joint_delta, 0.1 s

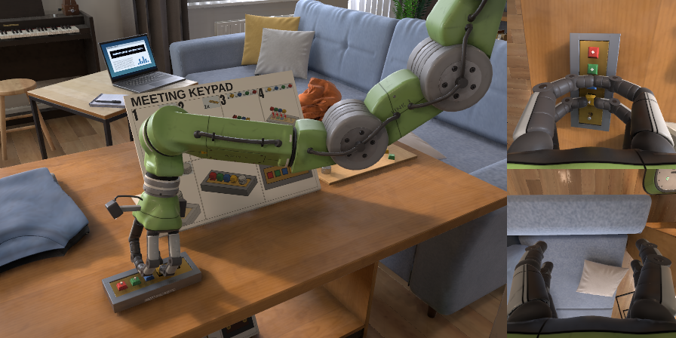R joints 60 66 -10 49 131 134 -20, 387 -734 208, 0 0 -100, 0 100 0, 126, tips 18 -74 147, 18 74 147, -18 74 147, -18 -74 147. L joints 58 2 38 56 133 106 -93, 287 645 32, -12 26 -96, 99 1 -13, 0, tips 18 6 130, 18 -3 130, -18 -13 131, -18 12 129. Torso joints 760. Base. Camera -363 841 574, 75 -48 -46, -53 -85 1

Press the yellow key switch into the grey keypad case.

R500499501502499502499500 L495507498492486505505500t500495497i500508494m500511494r500491495 B500500500
